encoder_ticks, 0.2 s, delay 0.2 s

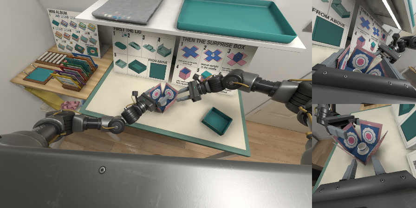R joints 69 42 -95 93 -31 22 50, 517 -105 79, -3 83 -56, 100 3 0, 43. L joints 38 31 -95 107 41 -16 -126, 515 6 109, 73 -68 0, -65 -69 31, 110. Torso joints 754. Base. Head 3 59. Camera 118 4 635, 52 3 -85, 6 -100 0
2834,2523,972,3112,1699,2298,2617,43,2484,2395,971,3268,2519,1869,619,110,754,0,0,2048,2087,2716

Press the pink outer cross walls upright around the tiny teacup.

2839,2508,967,3111,1706,2288,2630,28,2481,2356,973,3249,2525,1855,588,110,755,0,0,2048,2086,2716
